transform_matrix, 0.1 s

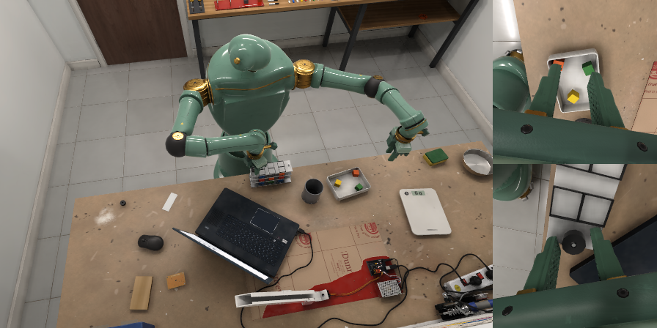R 421 -68 883, 0 0 -100, 94 34 0, 34. L 553 484 980, 0 0 -100, 95 -30 0, 31. Base. Camera 1082 -277 2036, -51 13 -85, 25 97 0
right matrix: -0.345 0.939 0.001 0.421 0.939 0.345 -0.003 -0.068 -0.004 0.000 -1.000 0.883; gripper: 0.034
left matrix: 0.297 0.955 -0.002 0.553 0.955 -0.297 0.000 0.484 -0.001 -0.001 -1.000 0.980; gripper: 0.031
base: 0.000 0.000 0.000

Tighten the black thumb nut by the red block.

right matrix: -0.750 0.661 0.002 0.420 0.661 0.750 -0.003 -0.068 -0.004 -0.001 -1.000 0.883
left matrix: 0.297 0.955 -0.001 0.553 0.955 -0.297 0.000 0.484 -0.001 -0.001 -1.000 0.980
